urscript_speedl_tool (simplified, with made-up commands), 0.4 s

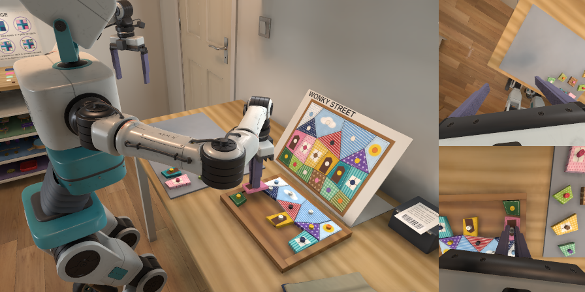R 113 604 776, 0 100 -1, -33 1 94, 13. L -355 406 1211, 0 100 0, 92 0 -40, 128. Base. Camera 1451, 0 52 86, 100 0 0

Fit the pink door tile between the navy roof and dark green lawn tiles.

right: speedl(in_tool([0.002, -0.007, 0.021, -0.01, 0.01, -0.05]), a=5)
right: rq_move(255)
left: speedl(in_tool([0.000, 0.000, 0.000, 0.00, 0.00, 0.00]), a=5)
left: rq_move(0)
set_base([0.000, 0.000, 0.000])
